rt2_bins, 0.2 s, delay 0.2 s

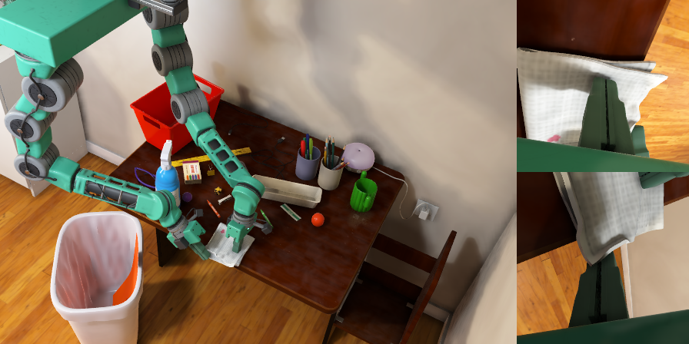R 407 -135 744, 67 9 -73, 73 10 68, 2. L 469 -70 750, 1 -22 -97, 0 -97 22, 0. Base. Camera 963 -1022 2184, -30 64 -70, 87 49 7

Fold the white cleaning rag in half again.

0 124 128 132 128 128 128 255 128 128 128 128 128 128 255 128 128 128
